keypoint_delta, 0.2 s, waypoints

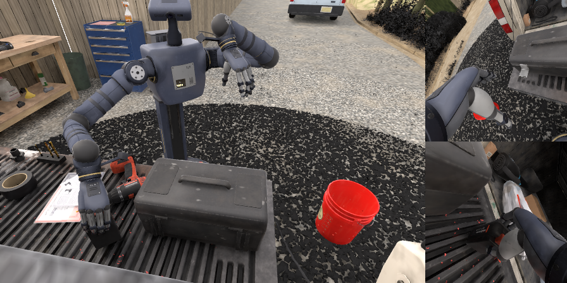R -335 601 389, -12 97 -19, 53 -10 -84, 40, tips 16 18 124, 20 73 125, 4 73 125, -12 73 122, -28 73 109. L 79 329 768, 0 100 0, -58 0 82, 96, tips 15 12 123, 21 -106 124, 4 -106 125, -13 -107 122, -28 -104 102. Camera 702, 0 60 80, 100 0 0

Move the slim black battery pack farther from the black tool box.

R499510503505497488487500512t499532490i500482496m500491497r501495499l500498500 L500500501501500499501500499
